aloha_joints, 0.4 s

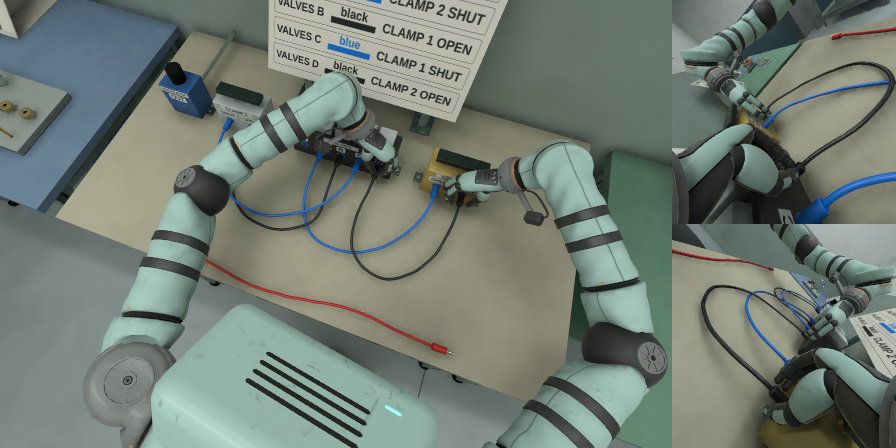R joints 93 58 -61 71 146 -91 -30, 621 -165 44, 0 0 -100, 2 100 0, 25, tips 13 21 104, 20 58 105, 5 58 105. L joints 97 36 -53 62 132 -94 -20, 629 25 50, 0 0 -100, 2 100 0, 1, tips 14 -33 103, 17 -46 104, 4 -49 105. Torso joints 128. Base. Camera 245 -18 687, 35 12 -93, 33 -94 0
[1.687, 0.634, -0.919, 1.075, 2.312, -1.634, -0.348, 0.02, 0.014, -0.033, 0.103, 0.017, -0.046, 0.104, 0.004, -0.049, 0.105, 1.630, 1.004, -1.058, 1.235, 2.540, -1.594, -0.519, 0.31, 0.013, 0.021, 0.104, 0.020, 0.058, 0.105, 0.005, 0.058, 0.105, 0.128, 0.000, 0.000, 0.000]

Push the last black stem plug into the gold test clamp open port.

[1.676, 0.644, -0.921, 1.108, 2.300, -1.620, -0.332, 0.24, 0.014, -0.022, 0.103, 0.017, -0.058, 0.105, 0.004, -0.058, 0.105, 1.632, 1.008, -1.057, 1.242, 2.540, -1.593, -0.515, 0.31, 0.013, 0.021, 0.104, 0.019, 0.059, 0.105, 0.006, 0.059, 0.105, 0.127, 0.000, 0.000, 0.000]
